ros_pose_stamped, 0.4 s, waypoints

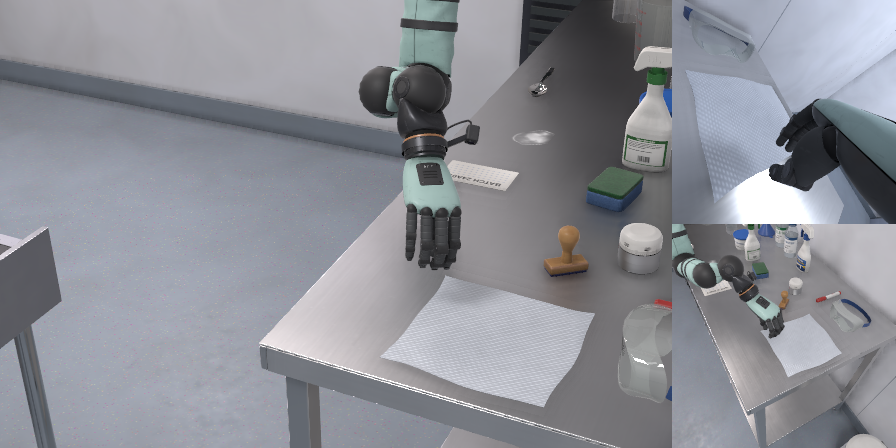R 470 193 79, 13 -1 -99, 79 60 10, 26, tips 15 26 125, 22 67 125, 5 68 125, -13 68 122, -33 69 109. Base. Camera 1666 658 861, -77 -40 -50, -45 89 -2
pose: {position: {x: 0.4698, y: 0.1929, z: 0.0788}, orientation: {x: 0.447, y: 0.892, z: 0.025, w: 0.061}}
gripper: {position: 0.0262}
thumb: {thumb_x: 0.0150, thumb_y: 0.0263, thumb_z: 0.1246}
index: {index_x: 0.0223, index_y: 0.0671, index_z: 0.1251}
middle: {middle_x: 0.0050, middle_y: 0.0679, middle_z: 0.1253}
ring: {ring_x: -0.0126, ring_y: 0.0680, ring_z: 0.1218}
little: {little_x: -0.0326, little_y: 0.0689, little_z: 0.1092}
base: {forward: 0.0000, left: 0.0000, turn_left: 0.000}

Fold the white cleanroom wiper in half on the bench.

pose: {position: {x: 0.4250, y: 0.1980, z: 0.0503}, orientation: {x: 0.416, y: 0.909, z: 0.012, w: 0.009}}
gripper: {position: 0.0270}
thumb: {thumb_x: 0.0150, thumb_y: 0.0257, thumb_z: 0.1247}
index: {index_x: 0.0224, index_y: 0.0673, index_z: 0.1252}
middle: {middle_x: 0.0050, middle_y: 0.0682, middle_z: 0.1257}
ring: {ring_x: -0.0131, ring_y: 0.0679, ring_z: 0.1218}
little: {little_x: -0.0327, little_y: 0.0687, little_z: 0.1092}
